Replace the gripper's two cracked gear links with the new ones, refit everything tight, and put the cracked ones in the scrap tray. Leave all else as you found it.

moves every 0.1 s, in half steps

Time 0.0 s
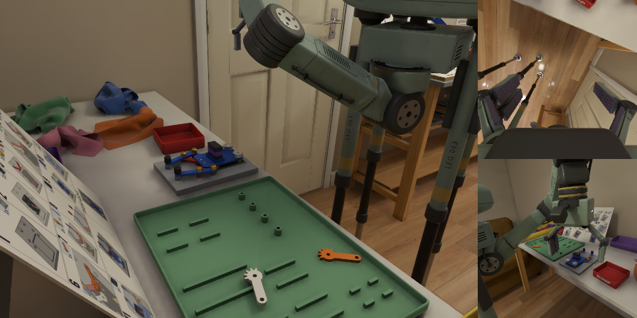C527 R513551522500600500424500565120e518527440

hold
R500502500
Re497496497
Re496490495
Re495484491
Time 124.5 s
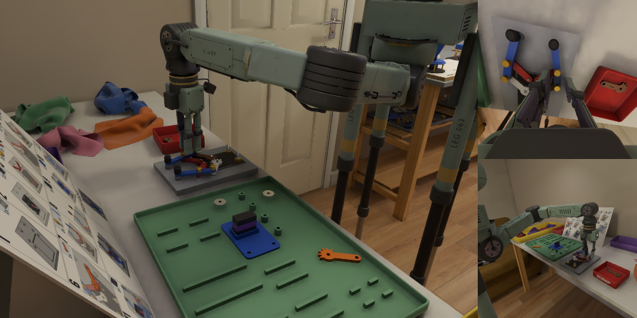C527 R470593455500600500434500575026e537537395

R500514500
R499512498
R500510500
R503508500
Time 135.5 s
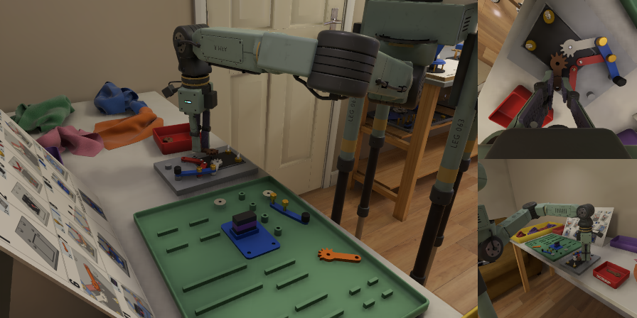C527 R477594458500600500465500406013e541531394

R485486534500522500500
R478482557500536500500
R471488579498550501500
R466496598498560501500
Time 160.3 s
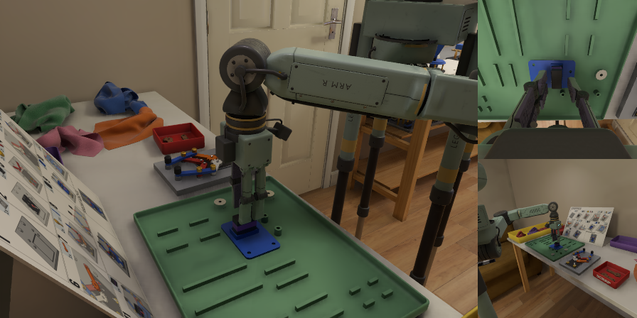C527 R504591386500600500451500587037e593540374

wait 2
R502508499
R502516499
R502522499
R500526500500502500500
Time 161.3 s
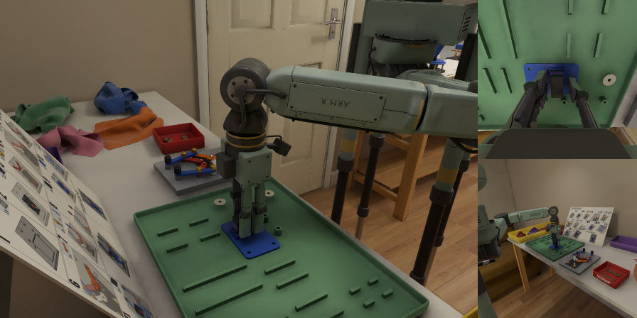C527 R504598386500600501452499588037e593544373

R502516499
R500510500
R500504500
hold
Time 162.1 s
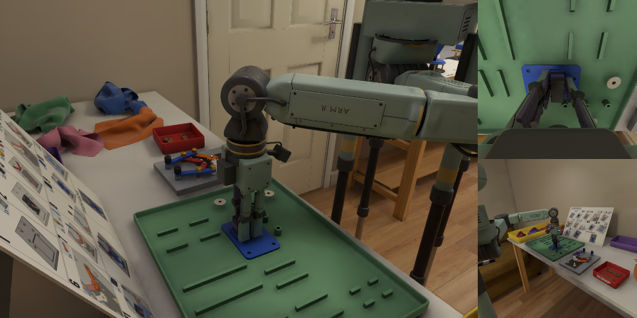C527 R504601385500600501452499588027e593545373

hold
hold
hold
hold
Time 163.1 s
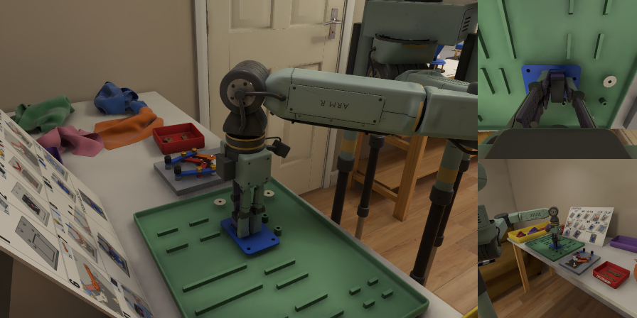C527 R504597386500600501450499586026e593544373

R484436554499462498500
R478440578499446498500
R475458599500434500500
R475480605500428500500
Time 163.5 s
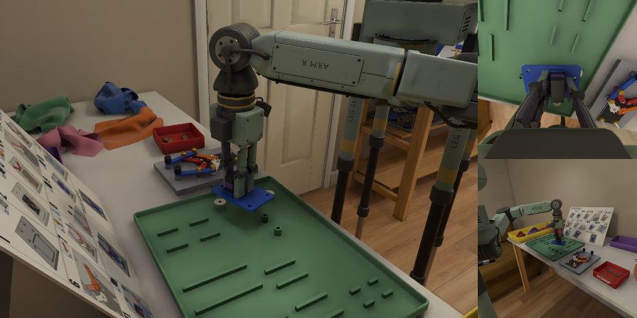C527 R499586401500600500423500563026e585534376

R475494605501426502500
R474496607501422502500
R475496605501422502500
R475498602502424499500e431490521
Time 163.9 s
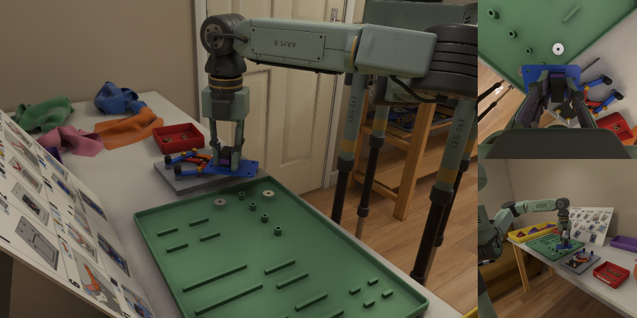C527 R494585423500600499401500514026e574526380

R472498599502424499500e428494524
R469498599501426502500e423502527
R474504586501436502500e432508525
R482514574501448502500e443508523
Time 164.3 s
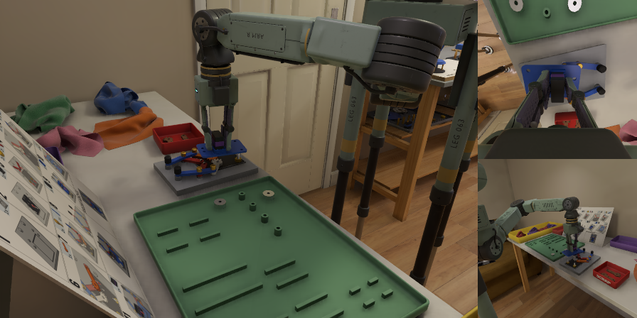C527 R489585444500600500407500464026e558526386

R490520543500466500500e468502515
R495518525500482500500
R498514510501492502500
R500508500
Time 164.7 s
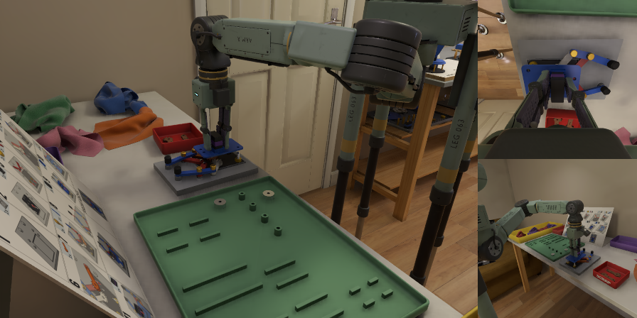C527 R487589450500600500414500449026e553527388

R500502497500500500500
hold
hold
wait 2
R500502500
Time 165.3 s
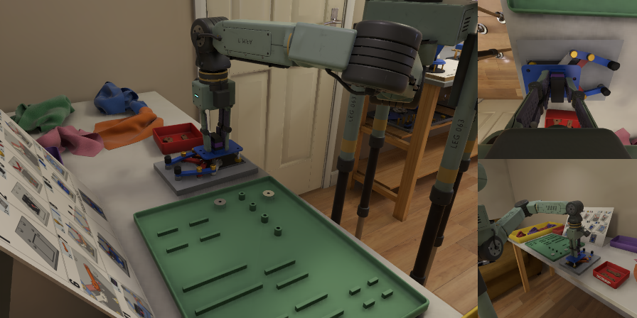C527 R487589450500600500414500449026e553527388

R502506499
R502506499
R500504500
R498504501
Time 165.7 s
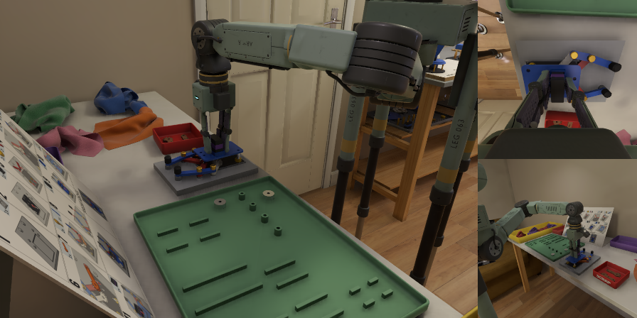C527 R487590450500600500414500449026e553527388

hold
hold
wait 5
R500506500
R500512500
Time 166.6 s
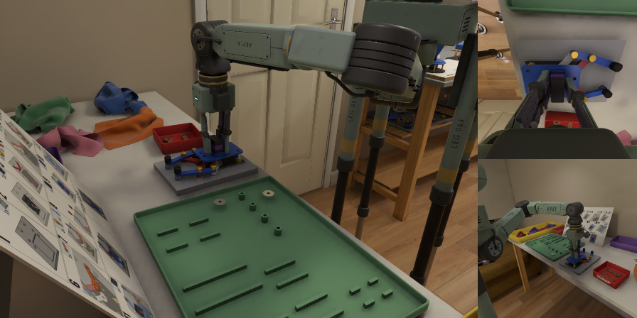C527 R487591450500600500414500449026e553528388

R500516500
R500514500
R502512499
R502508499
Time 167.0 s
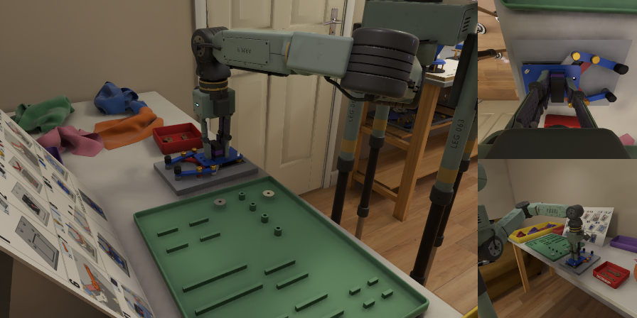C527 R487595450500600500414500449026e553529387

hold
R500500500
hold
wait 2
R500500500500498500515
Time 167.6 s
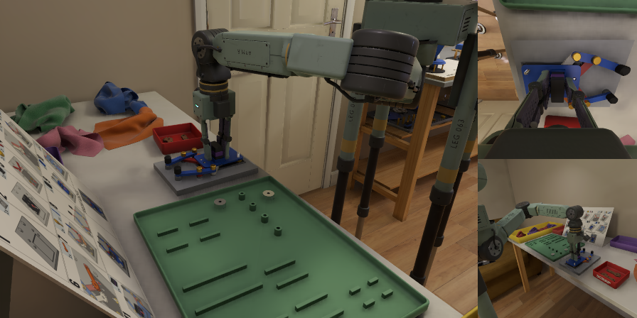C527 R487595450500600500414500449026e553529387

R500500500500498500508
R500500500500500500500
hold
R500496500
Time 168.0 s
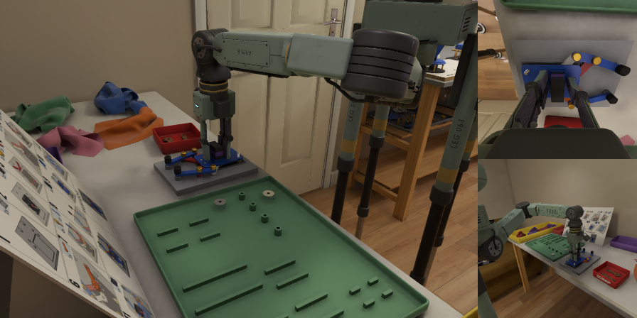C527 R487595450500600500414500449034e553529387

R500490500
R500474500
R501456502
R506446495500492500500
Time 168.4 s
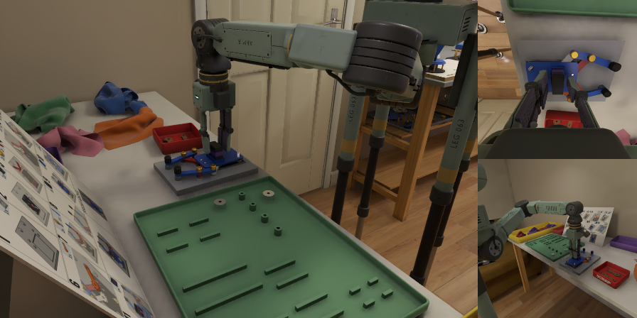C527 R488588450500600500414500448034e553527388

R512450487500478500500e520482496
R527466471500454500504e538488486
R544484453500426500500e557510471
R556494440500404500500e576512465
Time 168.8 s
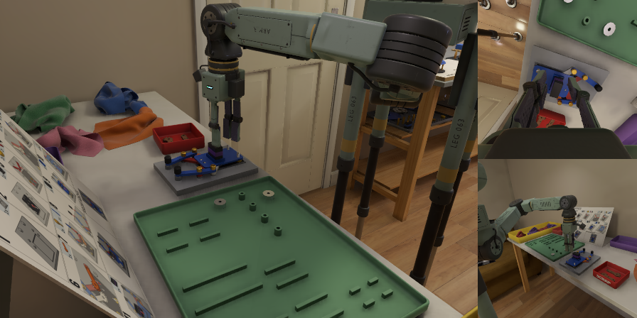C527 R495582442499600500442499419038e561525385

R560500435502396499500
R561506433500392497500e588504473
R560518432499392498500e588514476
R560534432500392500500e593512482
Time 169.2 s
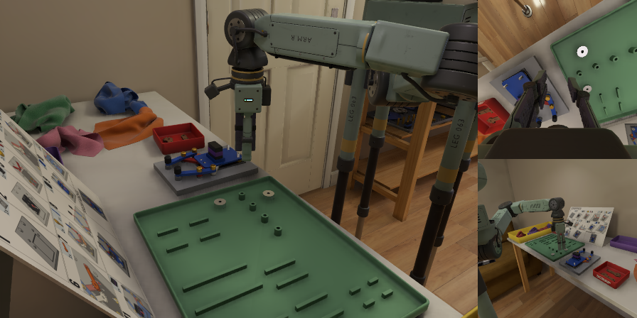C527 R507585428500600500515500401038e580527379

R560550432500392500503
R552554444500408497503
R540552457500430497497
R523538475500456500500
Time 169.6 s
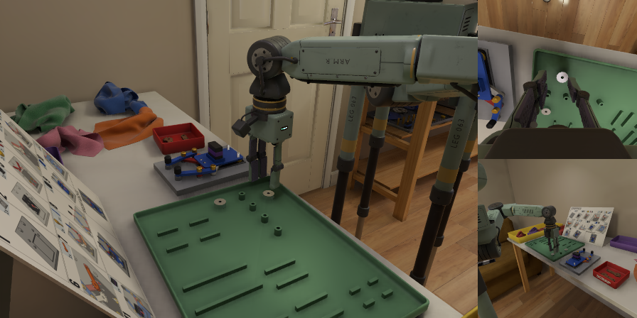C527 R516595418500600500568500426035e596527377

R509520486
R503508495
R500504500499500498500
R500502500
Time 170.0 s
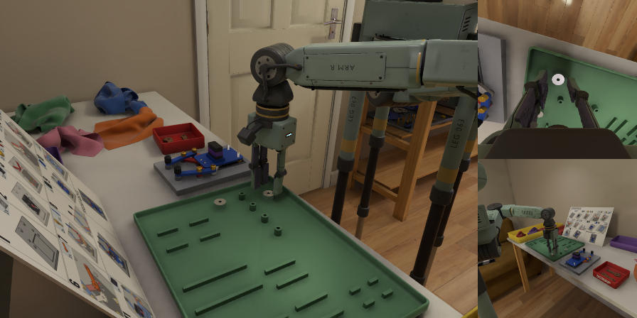C527 R517597417500600500571500430035e598527377

hold
hold
hold
R500504500
R502508499
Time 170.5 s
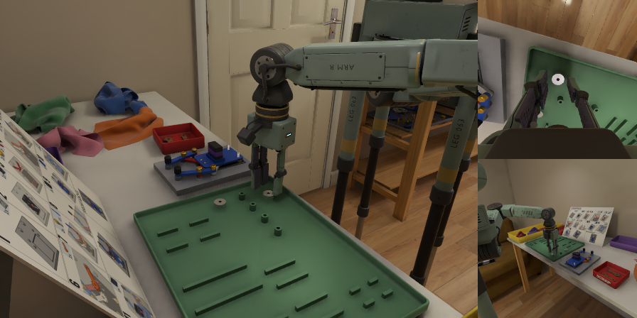C527 R517597417500600500571499430035e598527377

R503512497
R503514497
R502514499
R500514500
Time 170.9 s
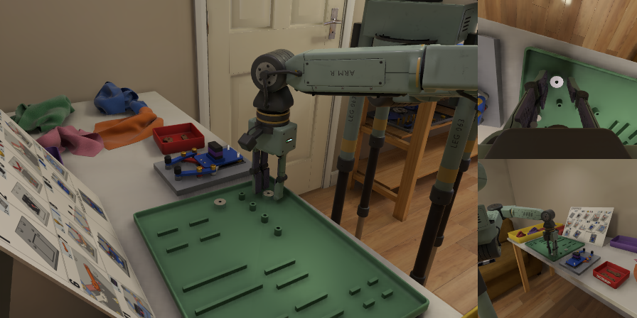C527 R518600416500600500571500430035e598529377

R498510501
R498508501
hold
hold
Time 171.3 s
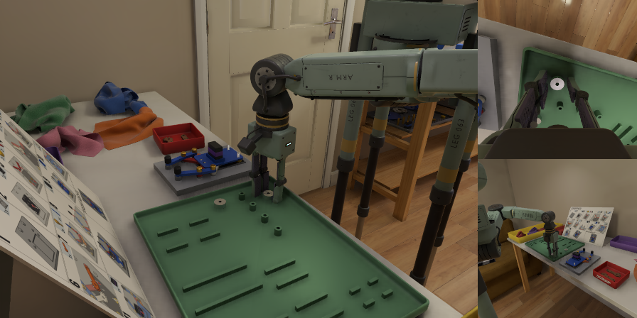C527 R517602416500600500571499430035e598529377

R499500498500500500481
hold
hold
hold
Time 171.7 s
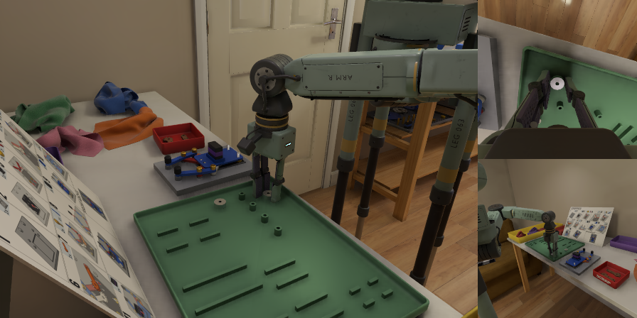C527 R517602416500600500571499430023e598529377

R500498500
hold
hold
R500500500500500500490
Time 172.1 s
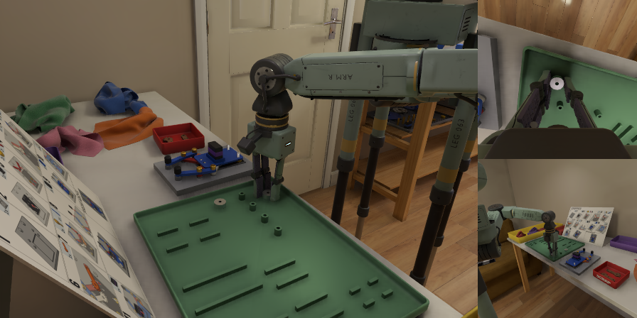C527 R517602416500600500571499430022e598529377

hold
hold
hold
hold
